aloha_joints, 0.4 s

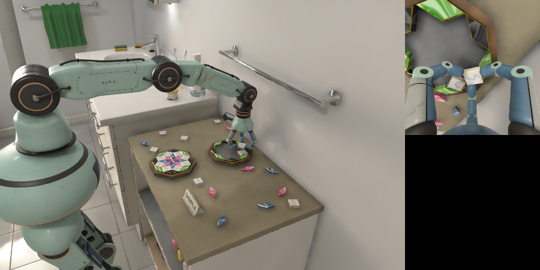R joints 0 82 31 0 62 3, 694 6 26, 0 0 -100, 100 -5 0, 34, tips 0 -26 132, 22 10 132, -22 11 132. Torso joints 319. Base. Camera 73 -918 732, 37 78 -51, 90 -43 -1
[-0.008, 1.432, 0.547, 0.001, 1.085, 0.056, 0.24, 0.000, -0.026, 0.132, 0.022, 0.010, 0.132, -0.022, 0.011, 0.132, 0.319, 0.000, 0.000, 0.000]

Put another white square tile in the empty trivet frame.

[-0.007, 1.388, 0.620, 0.001, 1.055, 0.057, 0.30, 0.000, -0.030, 0.132, 0.025, 0.012, 0.132, -0.025, 0.013, 0.132, 0.319, 0.000, 0.000, 0.000]
